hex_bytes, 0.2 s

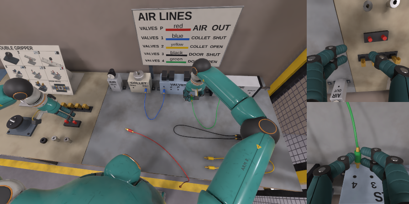R 152 671 434, -1 100 4, -100 -2 4, 8, tips 0 -13 146, 12 13 146, -12 12 146. L -457 573 303, 2 100 8, -96 0 29, 40, tips 0 29 145, 12 -28 147, -12 -28 146. Base. Camera 732, -7 85 53, 100 8 0

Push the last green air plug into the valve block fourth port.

7967CD80580D7EF842FFF800800800800800800800800800800800800800800800AF6800800800800800800800800800800800800
